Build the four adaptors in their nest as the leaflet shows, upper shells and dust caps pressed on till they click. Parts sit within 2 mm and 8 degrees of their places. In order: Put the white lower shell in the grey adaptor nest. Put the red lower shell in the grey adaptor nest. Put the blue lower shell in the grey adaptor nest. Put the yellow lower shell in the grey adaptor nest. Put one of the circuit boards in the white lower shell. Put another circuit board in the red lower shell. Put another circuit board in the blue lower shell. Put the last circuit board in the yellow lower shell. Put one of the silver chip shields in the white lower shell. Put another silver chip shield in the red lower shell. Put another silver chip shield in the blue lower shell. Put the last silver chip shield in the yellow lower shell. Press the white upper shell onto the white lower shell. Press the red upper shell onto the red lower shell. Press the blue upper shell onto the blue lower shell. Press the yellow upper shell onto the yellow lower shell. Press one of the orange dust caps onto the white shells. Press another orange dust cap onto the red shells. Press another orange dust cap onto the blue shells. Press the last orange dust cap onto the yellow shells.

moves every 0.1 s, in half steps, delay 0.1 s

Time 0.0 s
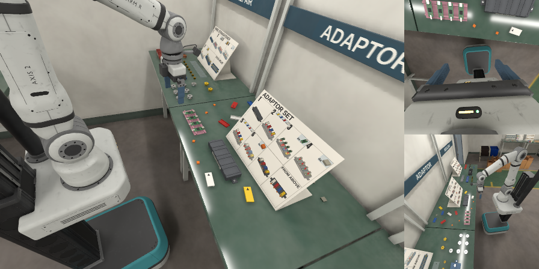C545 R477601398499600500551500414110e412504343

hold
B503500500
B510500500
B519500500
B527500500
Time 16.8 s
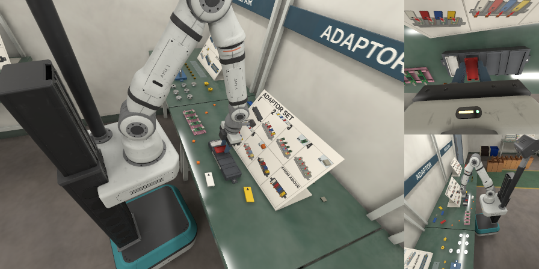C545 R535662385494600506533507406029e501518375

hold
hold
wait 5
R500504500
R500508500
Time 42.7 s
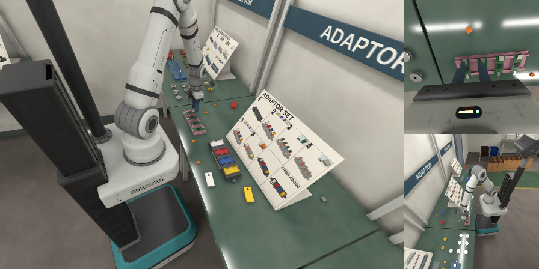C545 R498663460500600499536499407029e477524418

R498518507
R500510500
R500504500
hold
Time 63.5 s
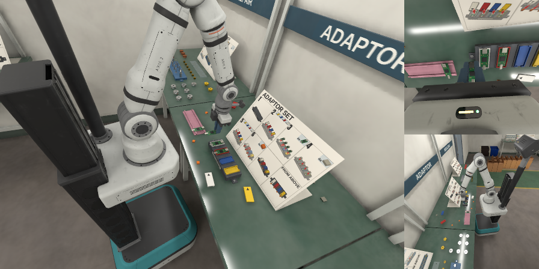C545 R528653403496600505534506406012e489513382

R550512397
R547518402501502502500
R536526421
R528530439
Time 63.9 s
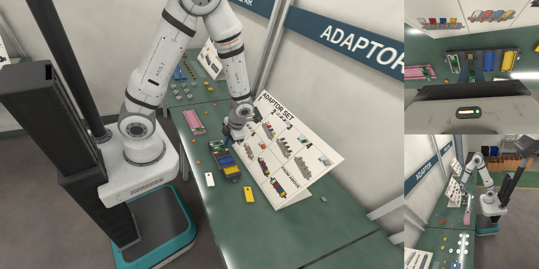C545 R538655382493600507533509406012e497515371

R515530465500500500500
R506524485500500500500
R503516497
R501508502
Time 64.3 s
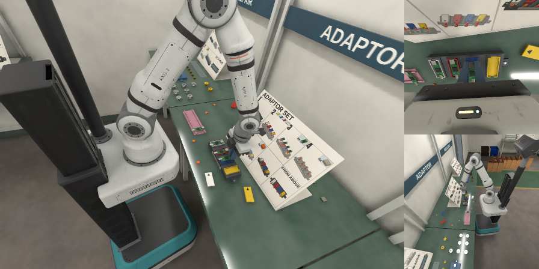C545 R542661373493599507533509406012e504519367

hold
hold
hold
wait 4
R500506500
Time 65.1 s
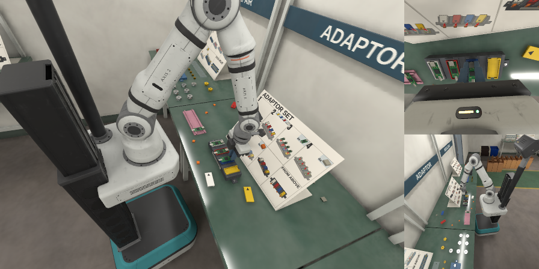C545 R542662373493599507533509406012e505520367

R499510498
R500510500
R500506500
R502502499
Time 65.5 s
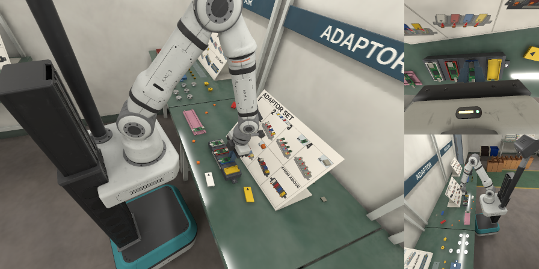C545 R542664373493599507533509406012e506521367

R504502499499500498500
R504502499493500495500
R502502499491500492500
R500502500492500491500
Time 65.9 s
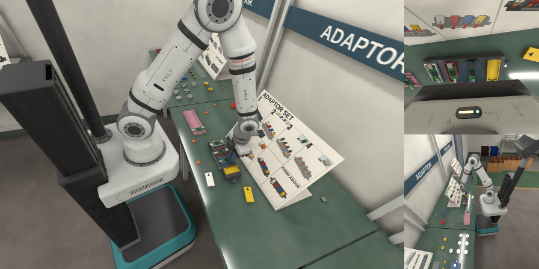C545 R542664373494600504533506406012e507521368

R500502500494500492500
R498502501496500495500
R497502500499500498514
R497502500500500500508
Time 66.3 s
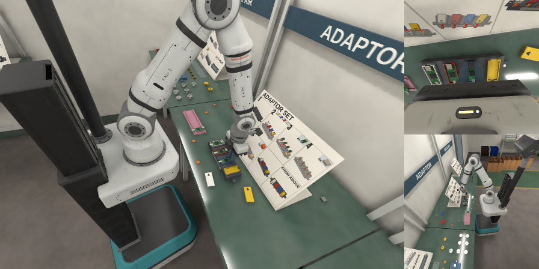C545 R542665373499600500533500406012e505520370

hold
hold
hold
hold
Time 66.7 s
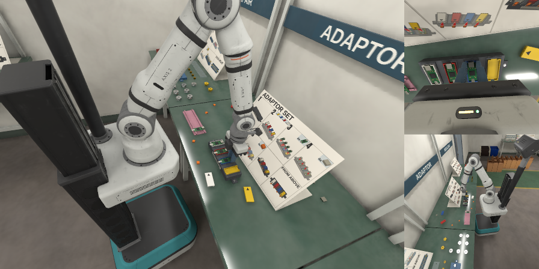C545 R542665373499600500533500406020e505520370

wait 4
R498488501
R495474507500500500509
R481460531
R466458556500498500500
R452466580
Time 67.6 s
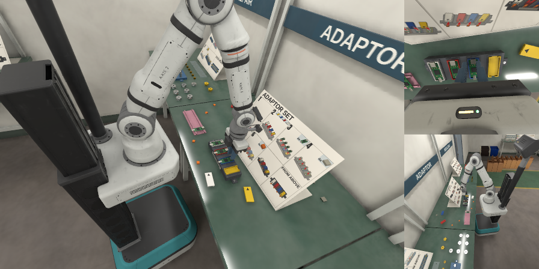C545 R540660375499600500533500406024e500517371

R445478594500498500500
R441488602
R438496605501498502500
R439506602501498502500
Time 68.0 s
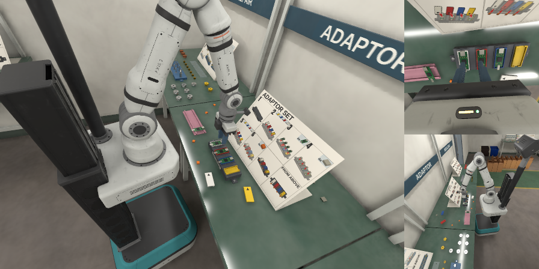C545 R530654394500600499534499406029e490513380

R440514601501498502500
R443522598501498502500
R447530593503498500500
R456540572503498500500
